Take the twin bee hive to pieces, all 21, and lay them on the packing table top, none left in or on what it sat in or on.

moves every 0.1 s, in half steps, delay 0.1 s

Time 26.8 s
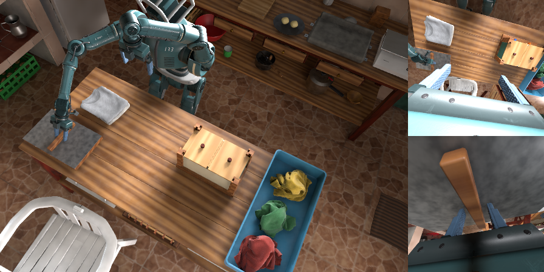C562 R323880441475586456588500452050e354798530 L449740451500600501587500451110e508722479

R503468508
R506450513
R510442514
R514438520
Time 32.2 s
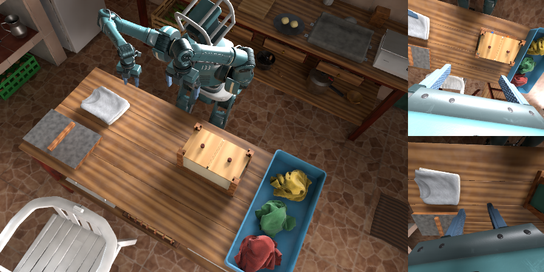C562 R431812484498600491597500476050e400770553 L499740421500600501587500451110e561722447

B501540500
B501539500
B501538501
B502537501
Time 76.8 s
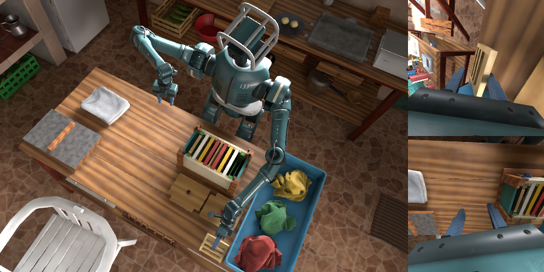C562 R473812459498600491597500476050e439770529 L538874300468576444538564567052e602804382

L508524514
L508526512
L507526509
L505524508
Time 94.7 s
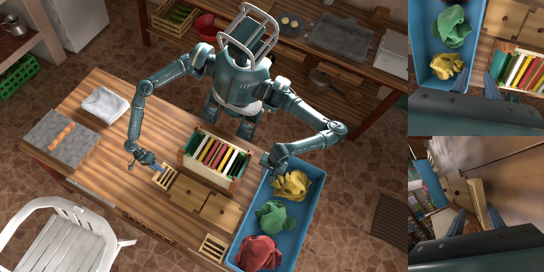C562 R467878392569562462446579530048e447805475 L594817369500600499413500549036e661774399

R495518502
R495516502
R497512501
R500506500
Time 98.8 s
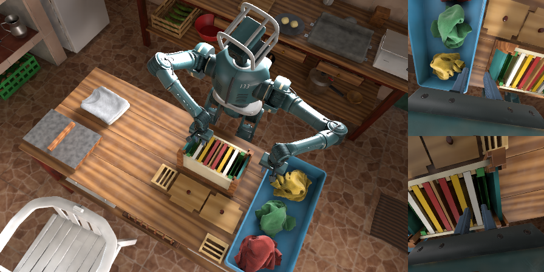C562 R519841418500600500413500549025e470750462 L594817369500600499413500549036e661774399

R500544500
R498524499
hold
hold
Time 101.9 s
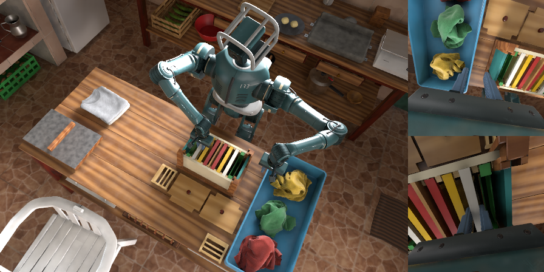C562 R519851418500600501413500549017e471755458 L594817369500600499413500549036e661774399

R500446500
R499440502
R499438502
R500438500
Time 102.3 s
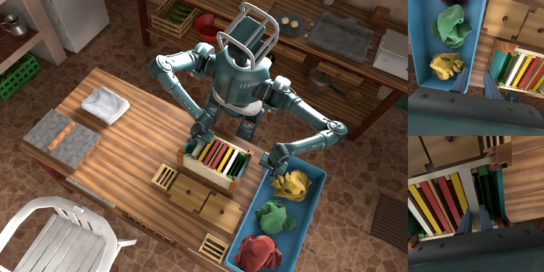C562 R519840418500600500413500549017e470750462 L594817369500600499413500549036e661774399

R501438498
R501438498
R500442500
R500448500e503476520
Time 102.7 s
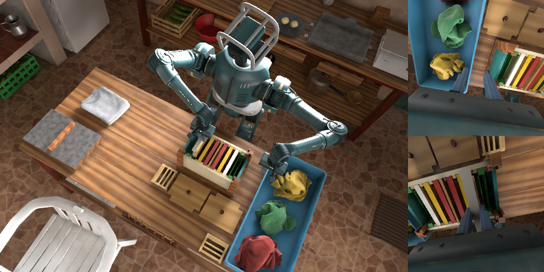C562 R519827417500600500413500549017e469746467 L594817369500600499413500549036e661774399

R500454500
R500462500
R500472500
R500484500
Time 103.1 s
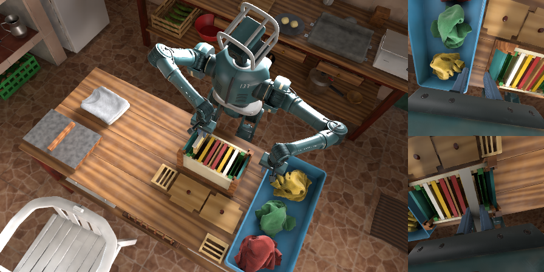C562 R519818418500600501413500549017e470742470 L594817369500600499413500549036e661774399

hold
hold
hold
R475502499498494506500
R447504499496486511500
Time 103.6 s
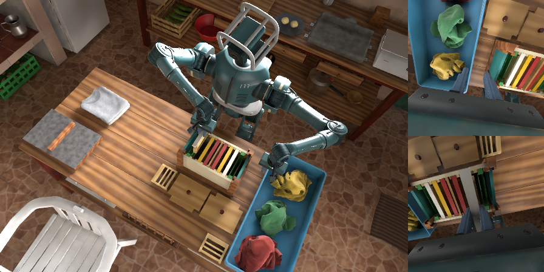C562 R519817417500600500412500548017e469741471 L594817369500600499413500549036e661774399

R421508500494480515500
R408510499495476518500
R401508496495474518500
R399506496495474519500
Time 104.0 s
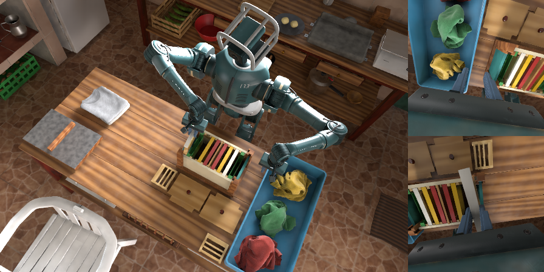C562 R505818417491600497407493537017e464742476 L594817369500600499413500549036e661774399

R400506494495474519500e470506538
R401506494494474521500
R400506494494474521500
R399510496495474519500
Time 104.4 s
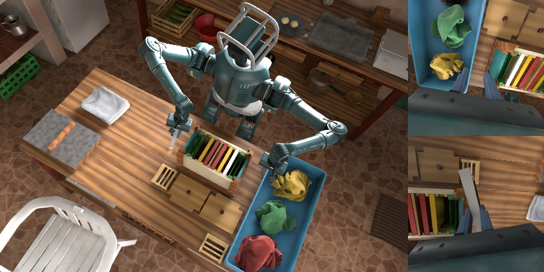C562 R481820416477597489404479517017e456745485 L594817369500600499413500549036e661774399

R401514496495474519500e455538539
R404520493494474521500
R409524491494474521500e457554535
R412528490494474521500
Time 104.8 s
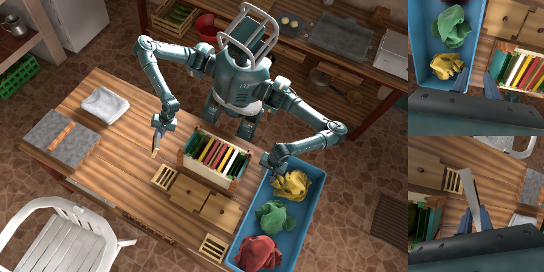C562 R463823416468593481405468502017e449751491 L594817369500600499413500549036e661774399

R413532488492472521500e461560534
R411534487492472521500
R413540486493474519500e468564533
R414542484494472521500
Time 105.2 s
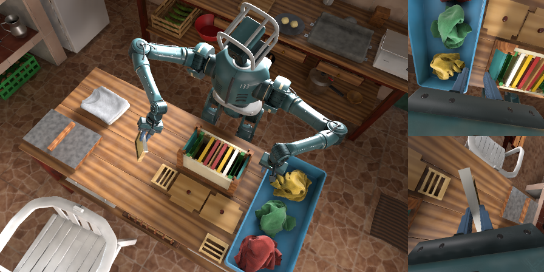C562 R445829413459586470413454486017e442763498 L594817369500600499413500549036e661774399

R417544483494472521500e479556526
R419544482494472521500
R420544480492474521500
R421544478492472521500
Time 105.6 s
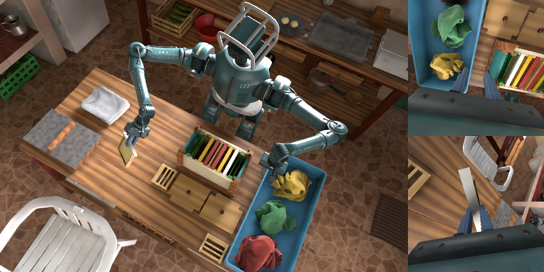C562 R427838410454578458425441471017e437774504 L594817369500600499413500549036e661774399

R422546479493472519500e492546514
R422546481493472519500
R422546481493474519500
R422544479492474521500
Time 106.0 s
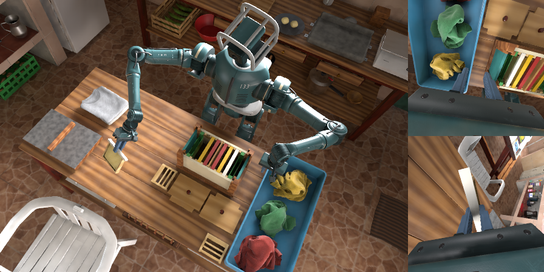C562 R408849406453568444443428459017e436784506 L594817369500600499413500549036e661774399

R422546479492472521500e499542487
R421548478494472521500
R423546477493474519500
R432548476494478515500
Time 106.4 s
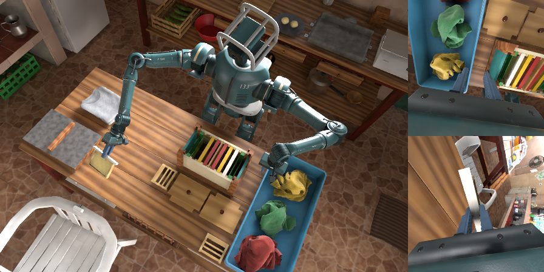C562 R393858402455560434461420454017e436790503 L594817369500600499413500549036e661774399

R447552477496486509500
R461552479498494506500
R473546481497498501500
R482538485
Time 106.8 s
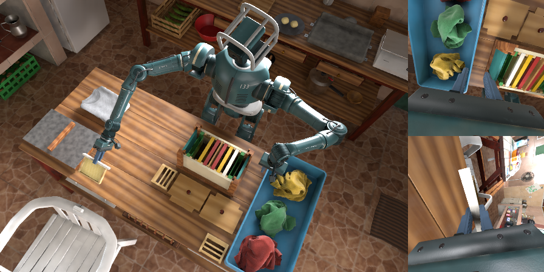C562 R381869398459555428474417451017e438799492 L594817369500600499413500549036e661774399

R492522488
hold
hold
hold
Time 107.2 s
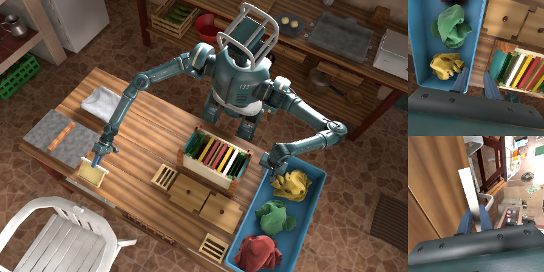C562 R379874396459555427473416452017e441803485 L594817369500600499413500549036e661774399

hold
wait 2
R499498497
hold
hold
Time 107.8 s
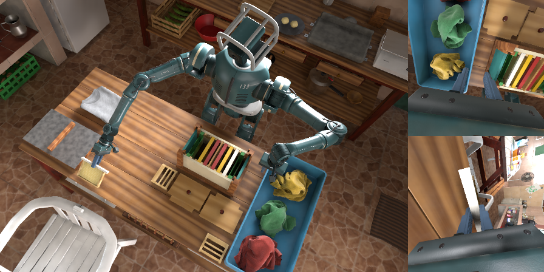C562 R379874396459555427473416452017e441803485 L594817369500600499413500549036e661774399

hold
R501502503
R501504503
R501506503499500502500
R501506503
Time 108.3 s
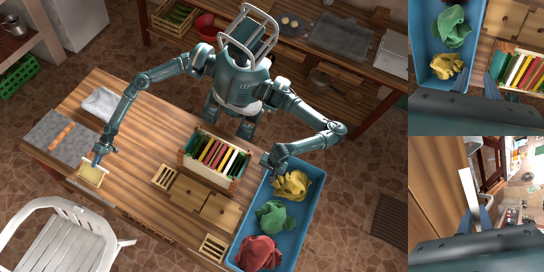C562 R379875396459555427473416452017e441804485 L594817369500600499413500549036e661774399

R500508504
R502508505
R503506503
R501506503
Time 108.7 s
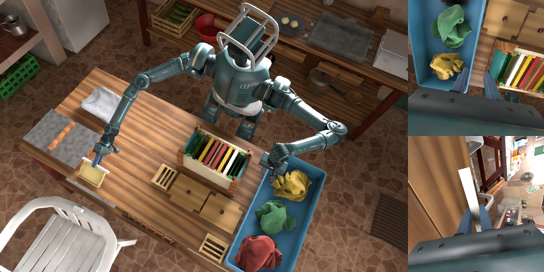C562 R379876397459554427474416452017e441806487 L594817369500600499413500549036e661774399

R501508503
R500500500
hold
hold
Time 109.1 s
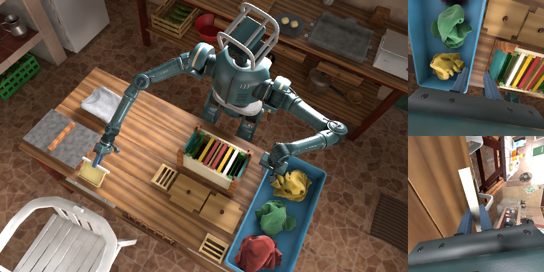C562 R379876397458554427474416453017e441806487 L594817369500600499413500549036e661774399

hold
hold
hold
R501500498500500500533
hold
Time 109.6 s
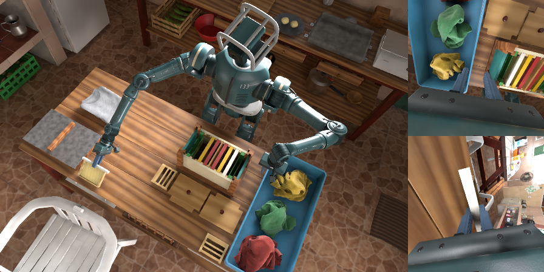C562 R379876397458554427474416453017e441806487 L594817369500600499413500549036e661774399

R500500500
hold
hold
hold
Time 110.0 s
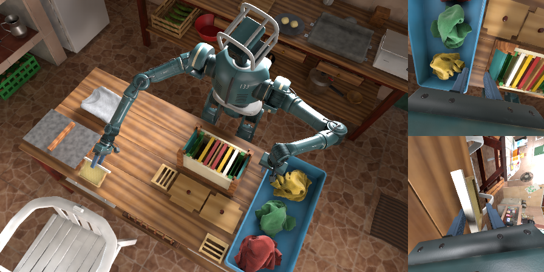C562 R379876397458554427474416453050e441806487 L594817369500600499413500549036e661774399

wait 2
R503508503
R503516508
R503522508
R502520505
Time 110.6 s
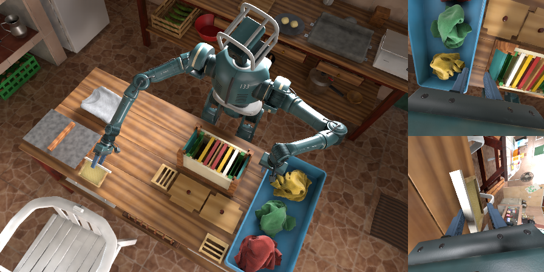C562 R380878398459554427474416453050e441807488 L594817369500600499413500549036e661774399

R503520503
R500516504
hold
hold
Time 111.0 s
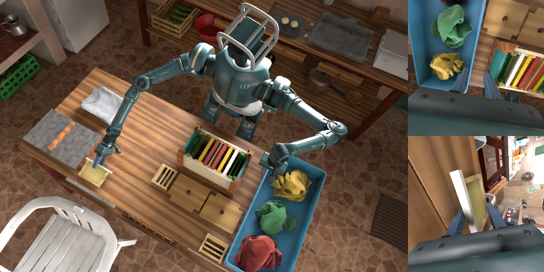C562 R380882399458554427474416453050e442811488 L594817369500600499413500549036e661774399

hold
R504502506
R510502512
R514502518501500498500
